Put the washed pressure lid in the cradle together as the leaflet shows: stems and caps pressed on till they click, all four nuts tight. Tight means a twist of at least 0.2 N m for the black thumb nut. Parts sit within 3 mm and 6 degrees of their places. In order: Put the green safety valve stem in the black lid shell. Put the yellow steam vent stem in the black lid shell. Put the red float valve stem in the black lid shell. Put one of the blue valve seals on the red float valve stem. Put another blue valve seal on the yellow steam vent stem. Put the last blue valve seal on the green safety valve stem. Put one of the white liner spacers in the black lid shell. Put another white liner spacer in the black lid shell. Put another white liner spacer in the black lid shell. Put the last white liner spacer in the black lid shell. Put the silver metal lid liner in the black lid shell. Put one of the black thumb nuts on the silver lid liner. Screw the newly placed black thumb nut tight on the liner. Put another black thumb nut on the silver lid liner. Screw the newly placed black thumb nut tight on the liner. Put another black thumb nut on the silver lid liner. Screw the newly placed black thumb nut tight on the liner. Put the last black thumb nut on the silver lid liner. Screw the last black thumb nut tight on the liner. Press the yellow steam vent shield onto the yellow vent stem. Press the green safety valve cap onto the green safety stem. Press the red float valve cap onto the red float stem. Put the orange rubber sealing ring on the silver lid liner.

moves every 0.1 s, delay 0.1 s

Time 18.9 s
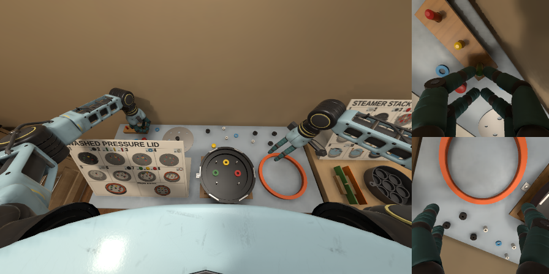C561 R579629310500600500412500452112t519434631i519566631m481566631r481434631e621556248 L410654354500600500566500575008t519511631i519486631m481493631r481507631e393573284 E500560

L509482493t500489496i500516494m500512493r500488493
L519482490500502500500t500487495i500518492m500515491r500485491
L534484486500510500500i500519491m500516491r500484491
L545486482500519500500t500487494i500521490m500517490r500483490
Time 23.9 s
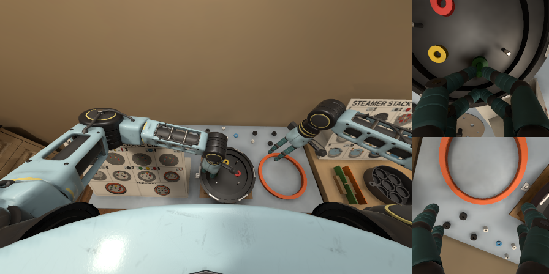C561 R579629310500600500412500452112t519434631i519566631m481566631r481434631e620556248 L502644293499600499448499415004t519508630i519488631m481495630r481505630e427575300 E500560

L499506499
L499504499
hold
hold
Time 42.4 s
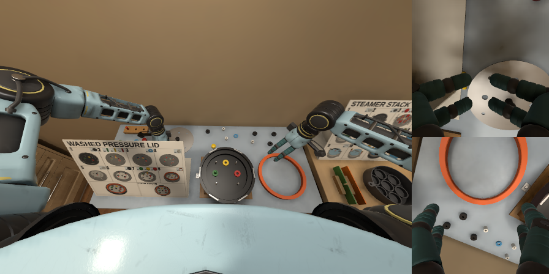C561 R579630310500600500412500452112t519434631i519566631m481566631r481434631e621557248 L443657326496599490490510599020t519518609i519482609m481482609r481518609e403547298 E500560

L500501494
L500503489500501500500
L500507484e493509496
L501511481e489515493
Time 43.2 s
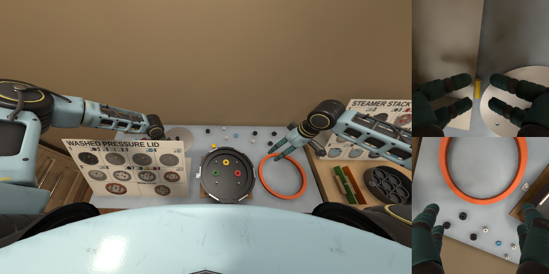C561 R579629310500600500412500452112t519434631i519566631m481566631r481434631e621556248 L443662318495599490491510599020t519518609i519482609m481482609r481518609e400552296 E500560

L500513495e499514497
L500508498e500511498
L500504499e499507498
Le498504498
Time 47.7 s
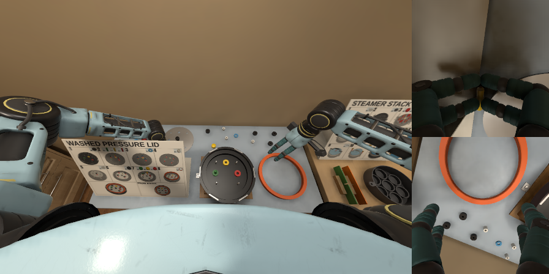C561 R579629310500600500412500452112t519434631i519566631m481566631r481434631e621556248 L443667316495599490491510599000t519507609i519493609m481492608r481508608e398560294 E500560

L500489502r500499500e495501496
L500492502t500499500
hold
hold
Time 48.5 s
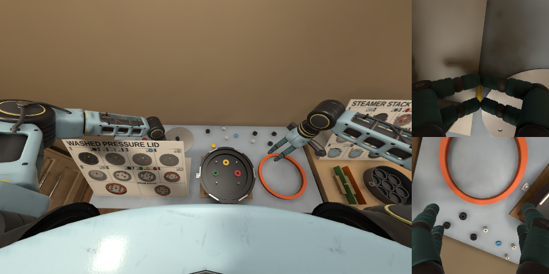C561 R579629310500600500412500452112t519434631i519566631m481566631r481434631e621557248 L443664317496599487492513599000t519507609i519493608m481493608r481508608e396560292 E500560

L497504498487501498500t500507500i500494501m500494501r500506501
L498505499490501498500i500494501
L499506498494500499500
L499505498497500500500i500498500m500498500
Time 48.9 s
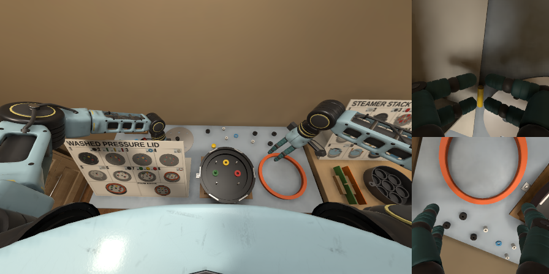C561 R579629310500600500412500452112t519434631i519566631m481566631r481434631e621557248 L442666317497596473493527596010t519513609i519487609m481487609r481513609e399563293 E500560

L500504498
hold
L499501499
hold
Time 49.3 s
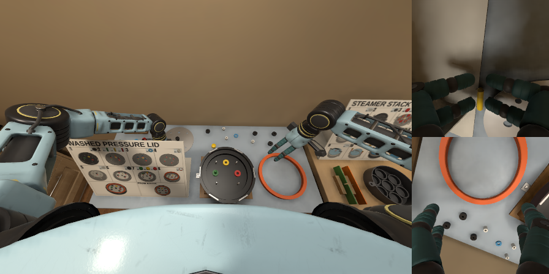C561 R579629310500600500412500452112t519434631i519566631m481566631r481434631e621557248 L442667316497596471493529596012t519514609i519486609m481486609r481514609e400565294 E500560

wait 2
L500500499
hold
L500501499
hold
Lt500495500i500505500m500505500r500495500
hold
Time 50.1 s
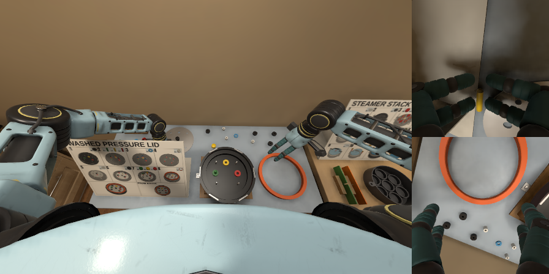C561 R579629310500600500412500452112t519434631i519566631m481566631r481434631e621557248 L442667316497596471493529596012t519514609i519486609m481486609r481514609e400565294 E500560

L499500499t500495500i500505500m500505500r500495500
Lt500495500i500505500m500505500r500495500
Lt500495500i500505500m500505500r500495500
L500500499t500499500i500501500m500501500r500499500
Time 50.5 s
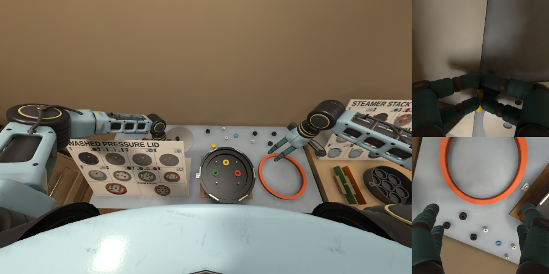C561 R579629310500600500412500452112t519434631i519566631m481566631r481434631e621557248 L442667316497596471493529596000t519507609i519492609m481492609r481507609e400565294 E500560

L500501499t500500499i500501498m500502498r500498498
hold
hold
hold
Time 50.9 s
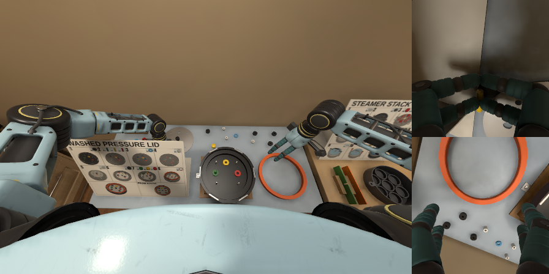C561 R579629310500600500412500452112t519434631i519566631m481566631r481434631e621557248 L442668317497596471493529596000t519507608i519493609m481491609r481507609e400565294 E500560

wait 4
L499500499
L499499499
hold
hold
L500499499
L500498499
hold
L499498500
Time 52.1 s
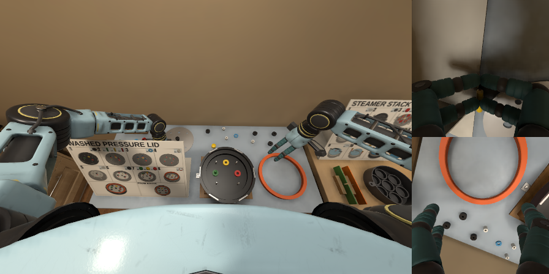C561 R579629310500600500412500452112t519434631i519566631m481566631r481434631e621557248 L442667317497596471493528596000t519507608i519493608m481491609r481507609e400565294 E500560

hold
hold
L499499499
L500498499
hold
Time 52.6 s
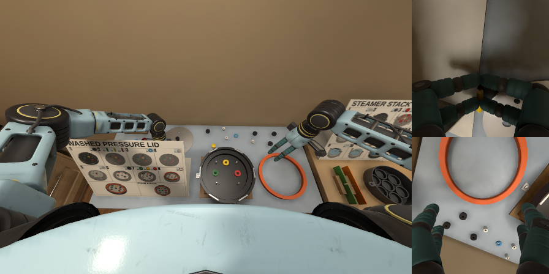C561 R579629310500600500412500452112t519434631i519566631m481566631r481434631e621557248 L442667317497596471493529596000t519507608i519493608m481491609r481507609e400565294 E500560

L500498499
hold
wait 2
L499498501
L499495502501500500500
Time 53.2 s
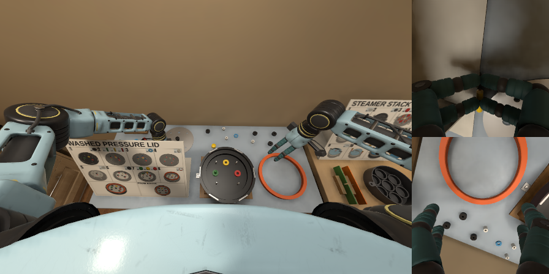C561 R579629310500600500412500452112t519434631i519566631m481566631r481434631e621557248 L442666317497596471493528596000t519507608i519493608m481491609r481507609e400564294 E500560

L499492504502500500500
L499490505503500500500
L496489508
L493489510502500500500
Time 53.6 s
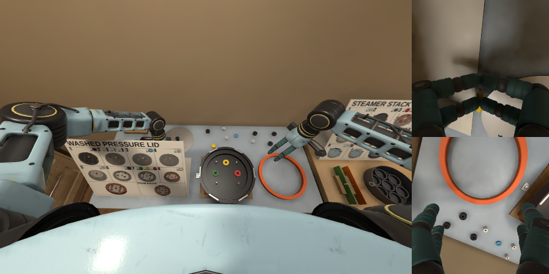C561 R579629310500600500412500452112t519434631i519566631m481566631r481434631e621557248 L442664318497596473493527596000t519507608i519493608m481491609r481507609e399563293 E500560

L489490513502498500500
L487491514502496501500
L485493513502492502500
L485494512502489503500
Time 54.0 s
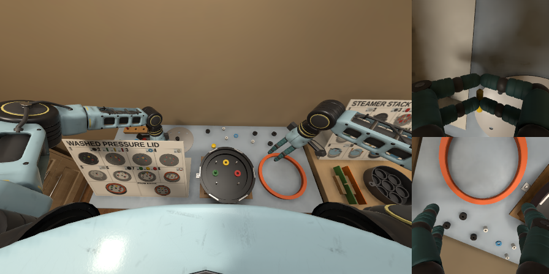C561 R579629310500600500412500452112t519434631i519566631m481566631r481434631e621557248 L439661323497597475491524597000t519507608i519493608m481491609r481507609e397561293 E500560

L486496510502487503500
L486497509502487503500
L487497508502487503500
L488497508502486503500
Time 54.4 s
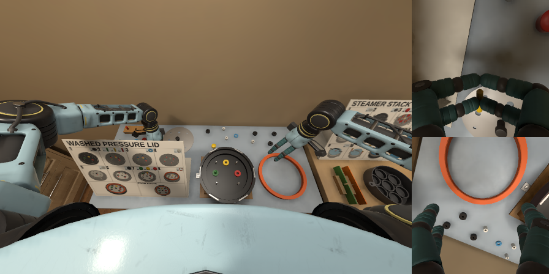C561 R579629310500600500412500452112t519434631i519566631m481566631r481434631e621557248 L434659327498597477477522595000t519507608i519493608m481491609r481507609e396560292 E500560

L488498508502486503500
L488498507502486503500e499497500
L489499506502486503500e499496500
L489498505503486503500
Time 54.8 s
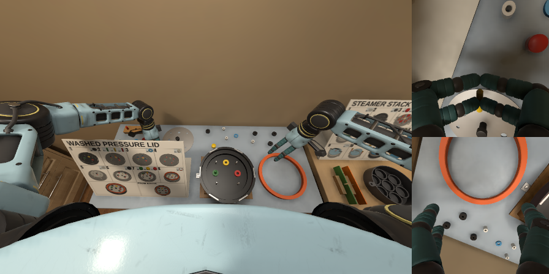C561 R579629310500600500412500452112t519434631i519566631m481566631r481434631e621557248 L430659330498598479460519590000t519507608i519493608m481492609r481507609e395560291 E500560

L490499505502486503500
L490498505502487503500
L491499505502487502500
L491499506502486502500
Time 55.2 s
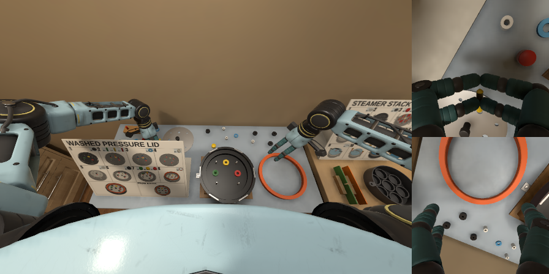C561 R579629310500600500412500452112t519434631i519566631m481566631r481434631e621556248 L426658332498598481445515582000t519507608i519493608m481492609r481507609e394559291 E500560

L491500505502486502500
L491500505502486502500i500502499
L490499505503486502500
L490499506503486502500
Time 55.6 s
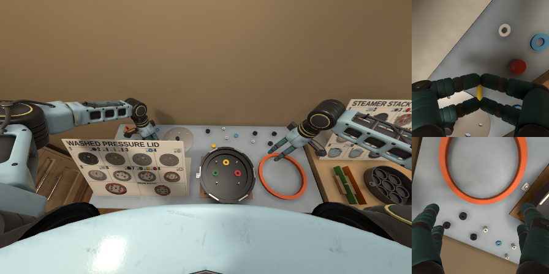C561 R579629310500600500412500452112t519434631i519566631m481566631r481434631e621556248 L424658335499598483432512572000t519507608i519493608m481493608r481506608e393559290 E500560

L490499506502486502500
L490500505502487502500
L491500505502487502500
L491500505502486502500
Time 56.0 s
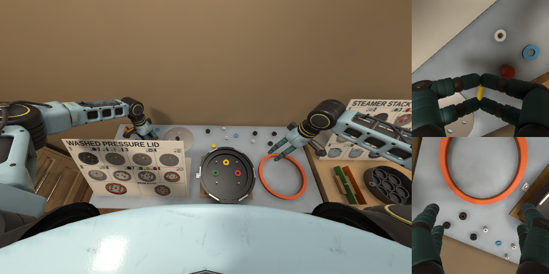C561 R579629310500600500412500452112t519434631i519566631m481566631r481434631e621556248 L420658337499599485420508560000t519507608i519493608m481493608r481506608e392559290 E500560

L490500506502486502500e502498502
L489500506503486501500
L489499506503486501500
L489499506503486501500
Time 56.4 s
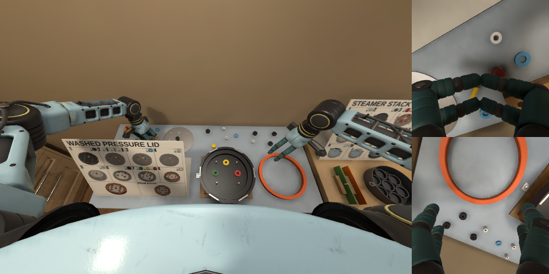C561 R579629310500600500412500452112t519434631i519566631m481566631r481434631e621556248 L417658339499599487411505546000t519507608i519493608m481493608r481506608e392559289 E500560

L488500507502486501500
L488500507502486502500
L487501507502486502500
L486501507502487501500
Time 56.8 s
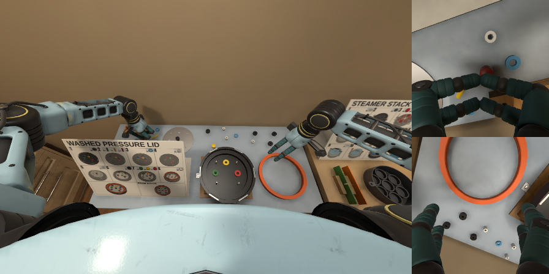C561 R579629310500600500412500452112t519434631i519566631m481566631r481434631e621556248 L413658342500599490405503530000t519507608i519493608m481493608r481506608e392559289 E500560

L483502508502489501500
L481502508503492501500
L480502507
L481502506503498500500
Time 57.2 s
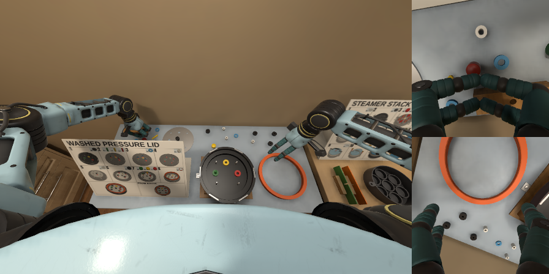C561 R579629310500600500412500452112t519434631i519566631m481566631r481434631e621556248 L407659345500600492401501516000t519507608i519493608m481493608r481506608e392560289 E500560

L482503504
L484503503503500500500
L488502502
L491502501502500501500
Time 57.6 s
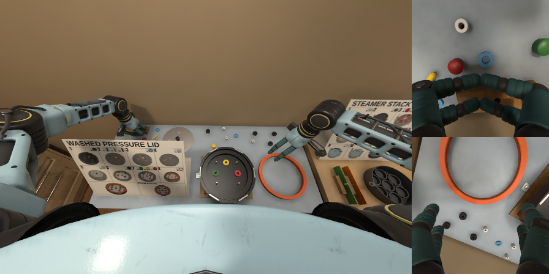C561 R579629310500600500412500452112t519434631i519566631m481566631r481434631e621556248 L401660348500600495401501515000t519507608i519493608m481493608r481506608e391562288 E500560

hold
hold
L499499499501500500500
hold
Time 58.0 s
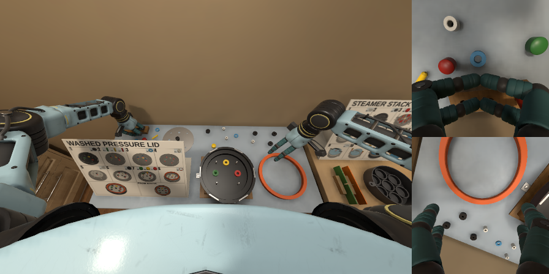C561 R579629310500600500412500452112t519434631i519566631m481566631r481434631e621556248 L399661348499600496401500515000t519507608i519493608m481493608r481506608e391562288 E500560

L500499499
L502499499
L508499499500502500500t500502500i500498500m500498500r500502500
L516499500501506500500t500507501i500493501m500493501r500507501
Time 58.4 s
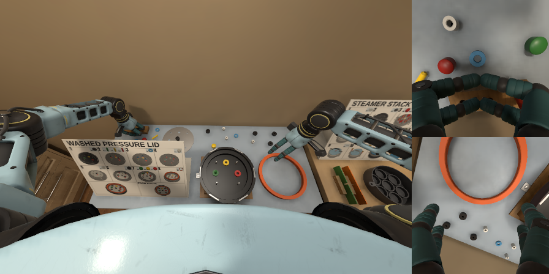C561 R579629310500600500412500452112t519434631i519566631m481566631r481434631e621556248 L399661348500600497401500515000t519507608i519493608m481493608r481506608e391562287 E500560

L525498500503513499500t500510501i500490501m500490501r500511501e503496505
L533497501505521498500t500509500i500491500e502492503
L538496501507529497500t500505500m500495500
L541496502508534496500i500497500
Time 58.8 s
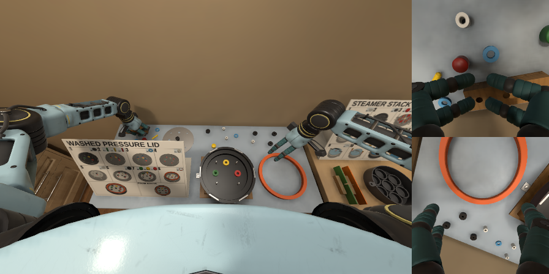C561 R579629310500600500412500452112t519434631i519566631m481566631r481434631e621556248 L406660349500600500404500528015t519516609i519485609m481484609r481515609e391561288 E500560

L541497501508534496500
L539499501507531496500
L532503500504522496500
L523505500502514497500
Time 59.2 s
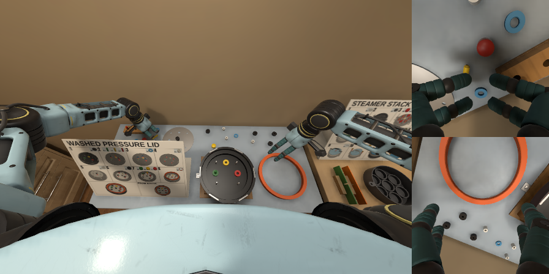C561 R579629310500600500412500452112t519434631i519566631m481566631r481434631e621557248 L419660350505600507420500559020t519518609i519482609m481482609r481518609e392560289 E500560

L513505499
L506502499
hold
hold
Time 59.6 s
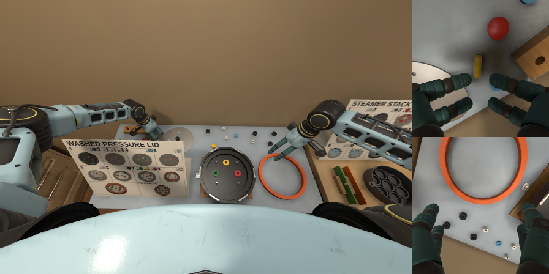C561 R579629310500600500412500452112t519434631i519566631m481566631r481434631e621557248 L427661350509599509431500572020t519518609i519482609m481482609r481518609e393562290 E500560

hold
L500503498501502500500i500501500m500501500r500499500
L501506498501503500500t500498499i500502499m500503499r500497499
L502510497500504500500t500499500i500501500m500501500r500499500
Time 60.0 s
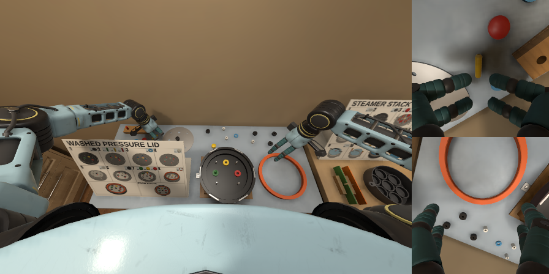C561 R579629310500600500412500452112t519434631i519566631m481566631r481434631e621556248 L427662350509599509431500572020t519518609i519482609m481482609r481518609e393562290 E500560

L502511497500503500500i500501500
L501512498
L500510499
L500508498
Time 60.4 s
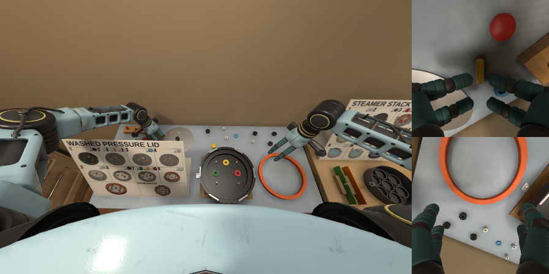C561 R579629310500600500412500452112t519434631i519566631m481566631r481434631e621557248 L428666349510599509434500575017t519517609i519483609m481484609r481516609e395564290 E500560

L500505498
hold
hold
L499500499500501500500
hold
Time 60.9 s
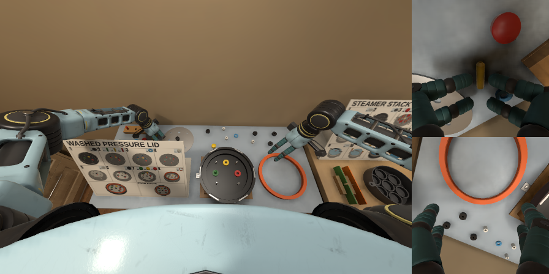C561 R579629310500600500412500452112t519434631i519566631m481566631r481434631e621556248 L428668349510599509434500575017t519517609i519483609m481484609r481516609e396566290 E500560

hold
L500499499
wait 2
L500500499
L500501499
Lt500495500i500505500m500505500r500495500
